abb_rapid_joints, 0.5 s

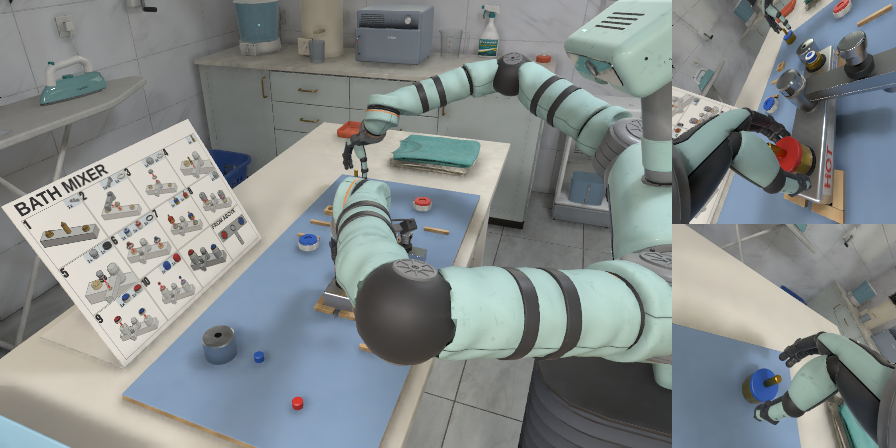R joints 117 65 -110 77 -124 72 -119, 697 -341 69, 0 0 -100, 80 -60 0, 61, tips 12 2 105, 20 76 106, 6 76 105. L joints 107 67 -84 113 97 -56 45, 546 89 76, -1 1 -100, -70 71 1, 50, tips 13 -8 105, 20 -70 105, 6 -70 105. Torso joints 134. Base. Camera 264 759 587, 36 -79 -50, -92 -40 -3
T_ROB_R: MoveAbsJ [116.8,65.2,-109.6,77.2,-124.0,72.1,-119.1], vmax, fine, tool0;
T_ROB_R: g_MoveTo 61.1;
T_ROB_R: Set_thumb [12.2,2.5,104.9];
T_ROB_R: Set_index [19.9,76.2,105.7];
T_ROB_R: Set_middle [5.8,76.2,105.3];
T_ROB_L: MoveAbsJ [107.0,67.3,-84.1,112.6,97.3,-55.7,44.7], vmax, fine, tool0;
T_ROB_L: g_MoveTo 49.7;
T_ROB_L: Set_thumb [12.7,-8.0,104.5];
T_ROB_L: Set_index [20.1,-70.4,105.5];
T_ROB_L: Set_middle [5.9,-70.2,105.3];
Set_torso [133.9];
Set_base [0.0,0.0,0.0];

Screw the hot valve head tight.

T_ROB_R: MoveAbsJ [118.1,65.7,-110.3,77.8,-123.6,72.2,-119.2], vmax, fine, tool0;
T_ROB_R: g_MoveTo 61.5;
T_ROB_R: Set_thumb [12.2,2.8,104.9];
T_ROB_R: Set_index [19.9,75.8,105.6];
T_ROB_R: Set_middle [5.8,75.7,105.3];
T_ROB_L: MoveAbsJ [123.2,55.1,-97.7,115.8,94.3,-89.5,129.0], vmax, fine, tool0;
T_ROB_L: g_MoveTo 49.6;
T_ROB_L: Set_thumb [13.4,-7.3,104.5];
T_ROB_L: Set_index [19.9,-70.7,105.5];
T_ROB_L: Set_middle [5.8,-70.4,105.3];
Set_torso [130.2];
